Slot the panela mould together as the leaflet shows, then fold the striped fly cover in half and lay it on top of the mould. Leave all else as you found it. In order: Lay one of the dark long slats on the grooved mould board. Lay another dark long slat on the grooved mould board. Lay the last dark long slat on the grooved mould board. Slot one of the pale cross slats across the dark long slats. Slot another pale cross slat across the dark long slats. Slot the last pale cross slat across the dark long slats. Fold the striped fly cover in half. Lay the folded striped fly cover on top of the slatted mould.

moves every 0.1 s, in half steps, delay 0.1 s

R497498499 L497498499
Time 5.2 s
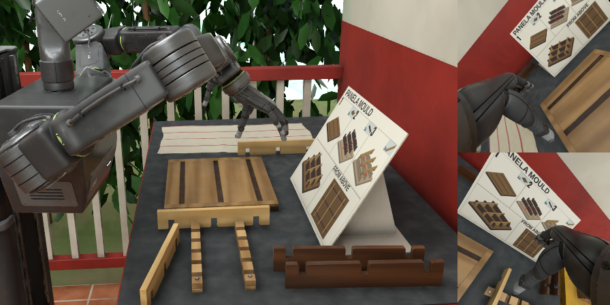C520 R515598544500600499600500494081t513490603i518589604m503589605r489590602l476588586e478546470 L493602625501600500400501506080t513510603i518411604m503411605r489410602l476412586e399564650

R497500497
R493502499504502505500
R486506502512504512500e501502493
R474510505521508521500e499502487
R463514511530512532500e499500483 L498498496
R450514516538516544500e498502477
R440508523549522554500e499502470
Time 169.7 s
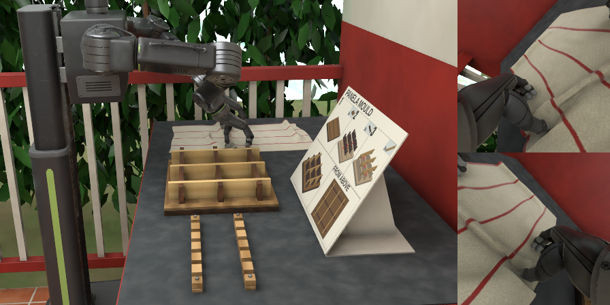C520 R504650677502600500599498512048t512509604i518568605m503569606r489568602l477570592e494570608 L501650730503600501400503494047t513494605i517435605m503434605r489434602l477433592e428569772

R497502497 Lt502463493i500517497m500509498r500505500
Lt503467490i500517495m500511497r500506500l500506500
Rt501496501 Lt499508501i500495501m500501501r500507500l500506500
Rt501497501 Lt498524505i500484503m500491502r500494500l500494500
Rt501498501 Lt498526505i500483503m500489502r500491500
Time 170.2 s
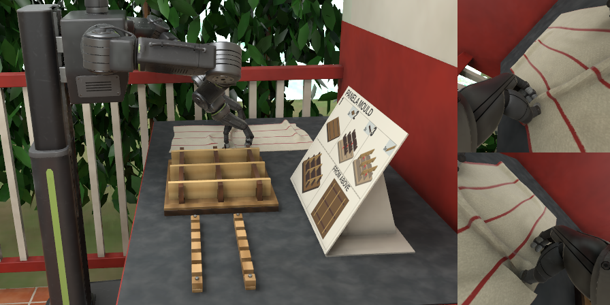C520 R504650677502600500599498512048t513508605i518568605m503568606r489568602l477570592e494570608 L501650730504600501400504494024t513477603i517441605m503439605r489440602l477438592e428569772

Lt500513501l500492500
Rt500498500 Lt500505500i500497500
Rt500499500 Lt500502500
Lt500502500
Rt500491499i500506500m500507500r500507500l501504500 L499498498t500506500i500496500m500496500r500496500l500496500
R497500497 L499496498t500508500i500495500m500495500r500495500l500495500
R499498498t501490499i500505500 L502494499t500507500
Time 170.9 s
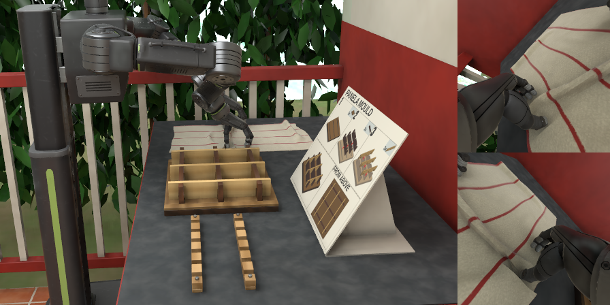C520 R504650677502600500599498512051t513508605i518571606m503571606r489572602l477573592e494570608 L501650730504600501400504494049t513492604i517430606m503430605r489430602l477427592e428569772

R499496498500500500500t501491499l500503499 L504492498
R502494499 L508494498499500503500t500499500
R506494499501500502500t500501500 L513496499500500504500
R509496500500500504500t499505501 L515498500
R511500499 L517498499500500504500
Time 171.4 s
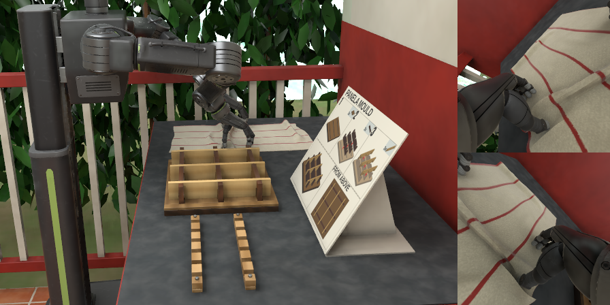C520 R505649677501600500599499512063t513500604i518574606m503575606r489575602l477577591e494570608 L503649730502600500400502494055t513495604i517427606m503428605r489427602l477426592e429568772

R509500500 L515500500t500499500
R506500499 L510500498
R504500498 L506500499501500502500
hold
hold
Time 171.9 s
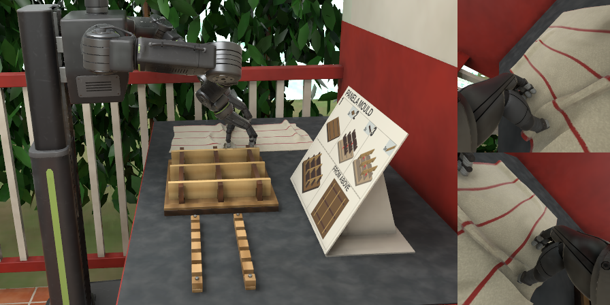C520 R507649678500600499599500512059t512504605i518574606m503575606r489575602l477577591e494570608 L506649730500600500400500494054t513494604i517427606m503428605r489427602l477426592e431568771

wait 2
L498500496
R497502499 L498502496
R499504498 L498504496
R499506498 L497506499
R499506498t500504500i500497500m500498500r500496500l500496501 L497506499
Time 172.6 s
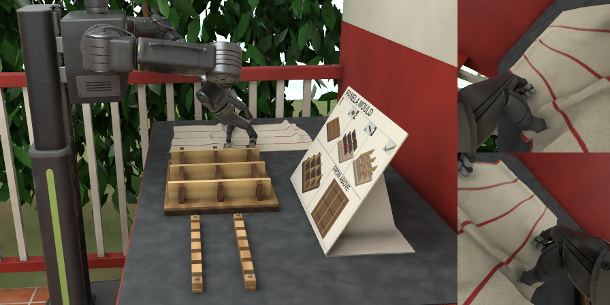C520 R507650678500600500599500512059t513504605i518574606m503575605r489575602l477577591e494570608 L506650730500600500400500494054t513494604i517427606m503428605r489427602l477426592e432568771

R497508497t501515500i500492500m500496500r500495500l500494501 L497508499
R499506498t501524497i500487499m500492499r500495500
R499506498499500503500t501519498i500491499m500493499r500496500l500496500 L499506498
Rt501513498m500493499r500494500l499495500
Ri500494500m500493500r500490500l499491500 Li501501499
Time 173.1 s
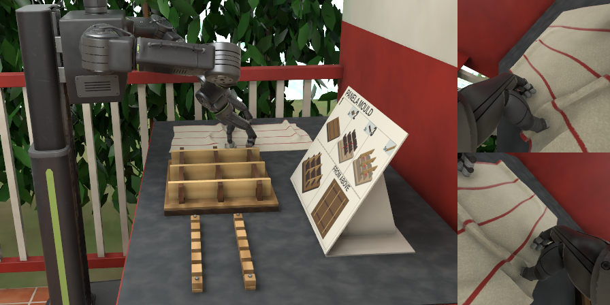C520 R507650678500600499599500512033t513521604i518564605m503567604r489567602l477568592e494570608 L506650730501600500400501494054t513494604i517427605m503427605r489427602l477426592e432569771

Rt500501500i500495500m500493501r500491500l500491500
R497504497t500498500i500496500r500493500l500493500 L497504499
Rm500496500r500495500l500495500
Rt500497501m500497500 Lt500499500i500500501m501499501
Ri500498500
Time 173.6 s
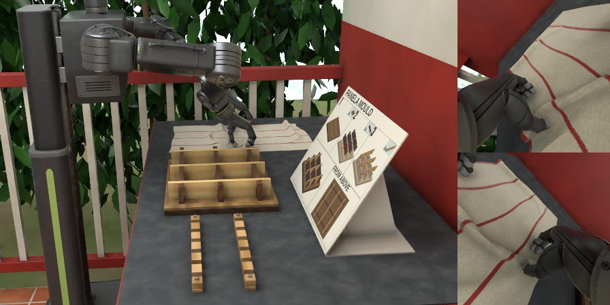C520 R507650678500600499599500512031t513520604i518562605m503563605r489556602l477558592e494570608 L506650730500600501400501494054t513495604i518427605m503428605r489427602l477426592e432569771

R494504496t500504500i500495500m500495500 L495504498t500494500i500506501m500505501r500505500l500504500
R489504496t501516496i500489498m500492499 L490504498l500504500
R485506496t502527490i499483495m500488497r500499500l500499500 L486504498t500495500i500505500r500505500l500502499
R480506496t503526489i499483495m500487497r500497500l500497500 L481506498t500495500m500502500r500505500l499499499
R479504497t502516493m500488498r500496500l500496500 L479504497i500504500m500501500r500505500l499497498
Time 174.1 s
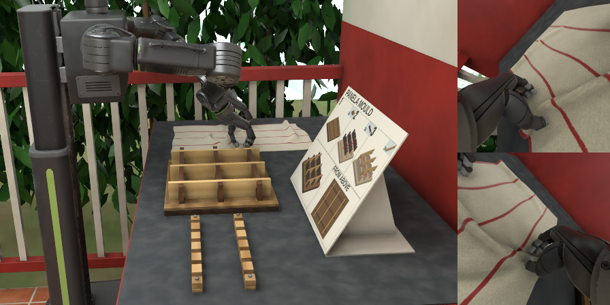C520 R506650678500600499599500512004t514537599i517550602m503557604r489555602l477557592e494570608 L505650730501600501400501494047t513489604i518430606m503427606r489433602l478432593e431569771

R479502497i500489497m500491498r500495500l500495500 L477504498t500496500i500505500m500501500r500505500l499497498
R479502497t501512494i500487496m501492498r500496500l500496500 L477504498t500496500m500501500r500505500l499492498
R480504496t502513494i500486496m501492498r500496500l500496500 L478506499i500505500m500501500r500505500
R481506498i499485495r500497500 L479506499t500497500m500501500r500505500
R483506497t502515493m500492498r500497500l500497500 L482506499t500497500m500501500r500506500
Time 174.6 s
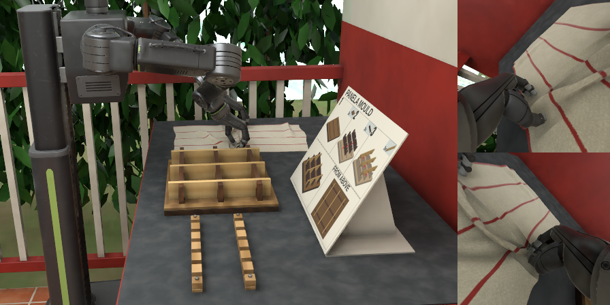C520 R503650677500600499599500512000t515540599i518551605m504550604r489548602l476550592e494571608 L502650730501600500400501494042t513482604i518431606m503424605r489441602l477425592e428569772

R484506499t501515492i499483494m500491497r500497500l500497500 L484506499t500497500i499500499r500506500
Rt502515492m500491497r500497500 Lt500497500i499499499r500506500
R490506498t502516492i499481493r500497500l500498500 Lm500501500r500506500
Rt501516491m500490496l500498500 Lt500498500m500501500r500506500
R493504499t501517491 Lm500501500r500506500
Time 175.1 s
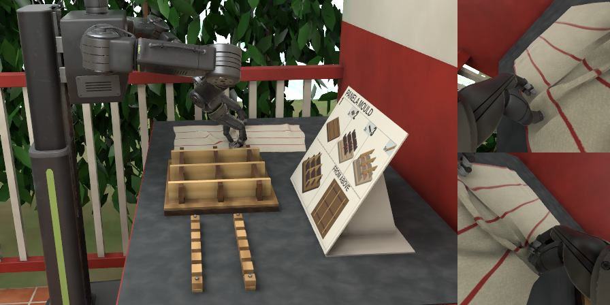C520 R502650677500600499599500512000t515540600i520550605m503550605r489544603l476546592e494571608 L500650729501600501400501494040t513478604i517430605m503421605r489450603l477424591e428569772

Ri496482493m501489496r500498500l501498500 Lm500501500r500506500
Lt500499500r500506499
Rt502518490m501488495 Lr500506499
Rr500498499l500498500 Lt500499501r500506499
Rm500487495 Lt500501501r500505500
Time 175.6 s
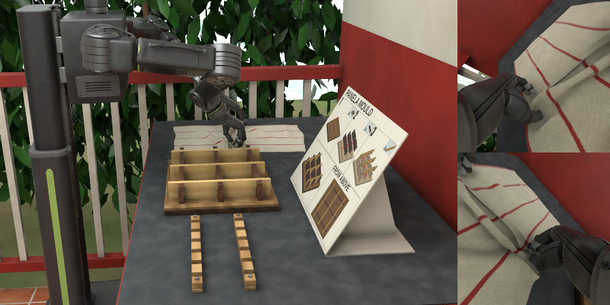C520 R501649677500600499599500512000t514541600i523545605m504550606r489542603l477544592e494571608 L500650729500600501400500494039t513477604i517429605m503421605r489457602l476424591e428569772

Rt503518490 Lt500492498i500507500m500504501r499481501l500501500
Lt502480492i500514499m500508500r500473500
Ri493487494 Lt503471486i500519497m500511499l501502501
Rr500499500 Lt503478489i500515497m500512499r501490499l501502501
Rt504517490i494486494l500499500 Lt501489495i500510498m500512499r501500499
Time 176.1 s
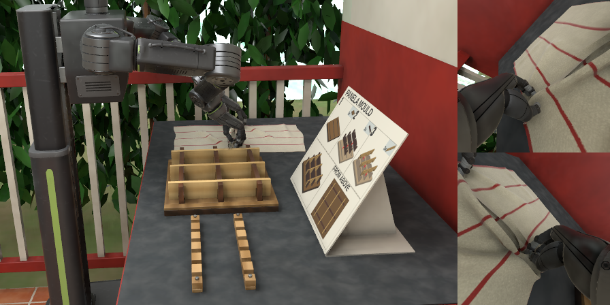C520 R501649678500600499599500513000t511543600i521544605m502550606r489541602l477542592e494571608 L500650730501600501400501494005t515453595i518444603m503427604r489434603l477426592e428569772

Ri496485493 Li500509498m500511500r500503500l500501500
Lt501493498r500504500l500499500
Rt506518490i498484492m502486494r500499500 Lt501492497i499511497m500508500r500504500
Lt501491496i499512497
Lt501491495i499513496m500508499r500502500
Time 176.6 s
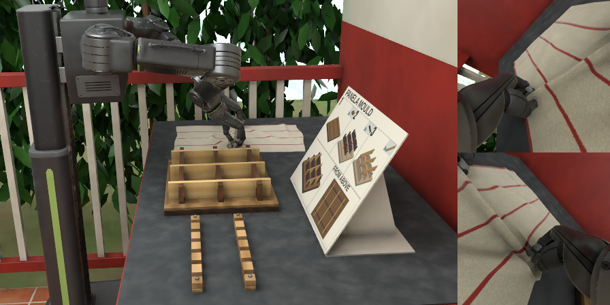C520 R501649678500600499599500513000t508542600i517545605m502550607r489540602l477541592e494571608 L500650729501600500400501494001t515452597i518443604m504434604r489439602l477427592e428569772

Lt501490495i500514496r500502500
Lm500504499r500502500
Lt501490494i500515495m500503499r500502500
Lt501490494r500502500
Li499516495
hold
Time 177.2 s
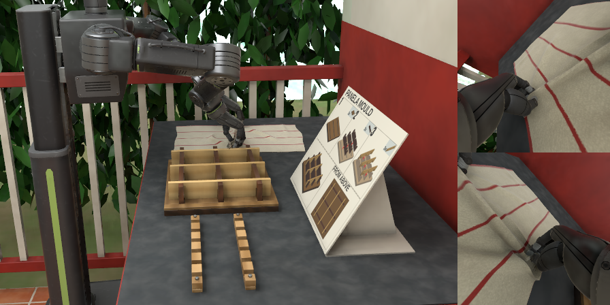C520 R501649677500600499599500512000t509543600i518545605m503551607r489540602l477541592e494571608 L500650729500600500400500494000t515451597i518443605m503440604r490442602l477426592e428569772

Lm500502500
hold
Lt501489494
hold
R498506496 L497502499r500501500
R499504498 L498500501m500503500
Lt501489493m500503499
R499502498 L500498500i499518494r500501500
hold
R499500498 L497498499
L497496499
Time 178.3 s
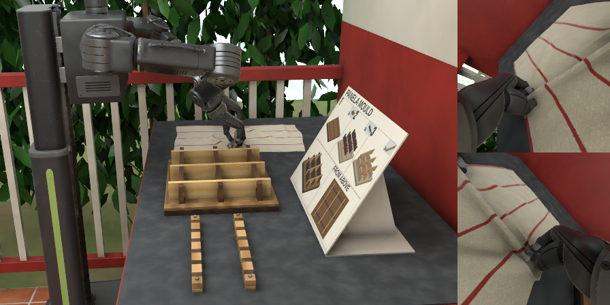C520 R501649677499600499599501512000t509542600i518545605m503550607r489540602l477541592e494571608 L500650730500600500400500494000t514450597i517442605m503442603r490444602l477426592e427569772

R498498496
Rm501485493 L499494498
R498494496 L499492498
R497490499i498484492l500499500 L499490498
R497486499 L499486498
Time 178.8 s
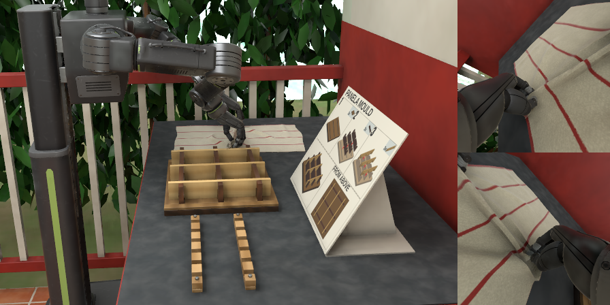C520 R501648677499600499599501512000t509543600i518543604m502550607r489540602l477541592e494570608 L500649730500600500400500494000t514450597i517442605m503442603r490444602l477426592e427569773

R497482499i498485493 L497480499
R499478498m502485493r500499500e503480501 L497476499
R498476496 L497474497
R498480496t507519489e502474504 L497480497
hold
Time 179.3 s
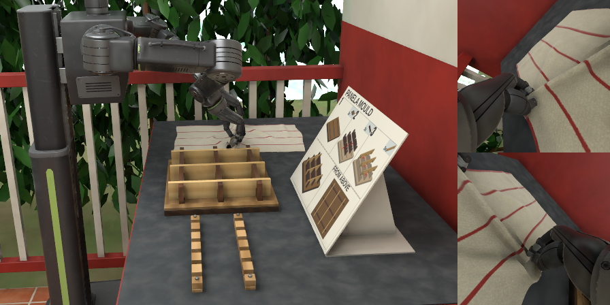C520 R501645677499600499599501512000t508543600i518542604m501550607r489539602l477541592e495567608 L500645730500600500400500494000t514450597i517442605m503442603r490444602l477426592e425567773

R499494498t508519489i499486493m503485493
Rl500499500
hold
Rm501484492
hold
R498488496e501488502 L499488498
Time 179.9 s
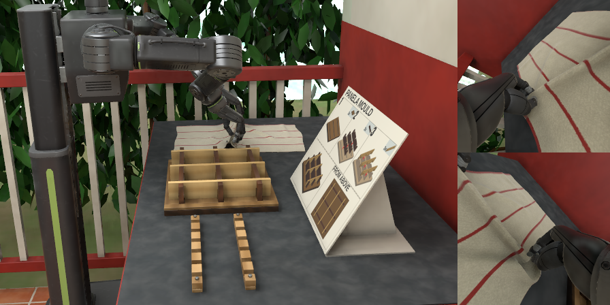C520 R501644677499600499599501512000t508543600i517542604m504550608r489539602l477540592e495566608 L500645730500600500400500494000t514450597i517442605m503442603r490444602l477426592e426567773

R498476496e501474502 L498476496
R498458496e502450504 L497456497e497488499
R498442496501500502500 L494438496499500503500
R498432496e497426499 L493428499
R501426497500500504500e495420498 L493424499500498504500
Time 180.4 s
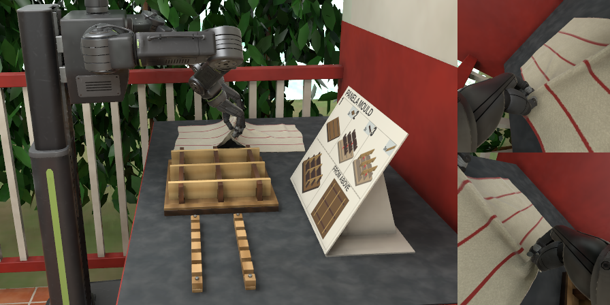C520 R501636677499600499599501513000t508543600i517542604m504551608r489539602l477540592e495558608 L499637729499600500400499494000t514450597i517442605m503442603r490444602l477426592e423564774

R502422499500498504500 L496426500500498504500
R503422501498498505500e492432493 L497428499500498504500
R502424499498498505500e490432492 L498428496498500505500
R502424499498500505500r501499500e485426496 L498426496499500507500
R502424499501500506500 L497426497
